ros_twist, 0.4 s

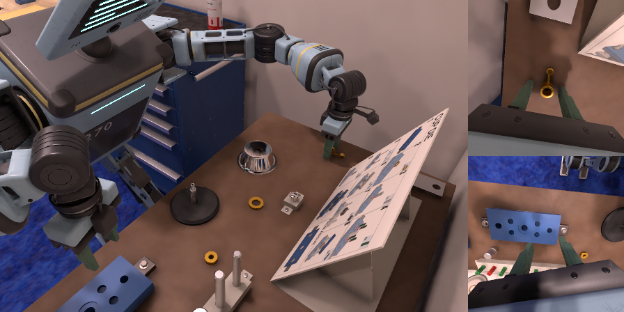R 462 -292 141, 0 0 -100, -29 96 0, 50. L 637 350 17, 0 0 -100, 0 -100 0, 50. Base. Camera 836 -423 638, -44 61 -66, 81 58 0

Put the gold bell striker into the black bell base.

right_twist: {linear: {x: 0.000, y: 0.000, z: 0.000}, angular: {x: 0.00, y: 0.00, z: 0.00}}
right_gripper: {position: 0.050}
left_twist: {linear: {x: -0.001, y: 0.001, z: -0.001}, angular: {x: 0.00, y: 0.00, z: 0.00}}
left_gripper: {position: 0.010}
cmd_vel: {linear: {x: 0.000, y: 0.000}, angular: {z: 0.000}}
